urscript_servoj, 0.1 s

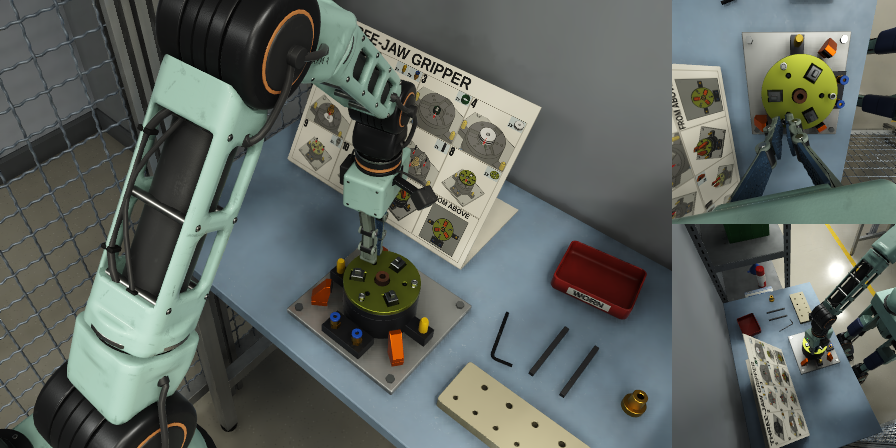R joints -2 29 9 109 -6 43 89, 487 71 106, 0 0 -100, -97 -26 0, 8. Torso joints 405. Base. Camera -28 -317 867, 50 45 -74, 67 -74 1
servoj([-0.0282, 0.4979, 0.1553, 1.9063, -0.1089, 0.7445, 1.5561])
rq_move(240)
set_torso([0.405])
set_base([0.000, 0.000, 0.0000])

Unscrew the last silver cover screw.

servoj([0.0647, 0.5102, 0.2640, 1.9052, -0.1865, 0.7484, 1.1251])
rq_move(242)
set_base([0.000, 0.000, -0.0002])
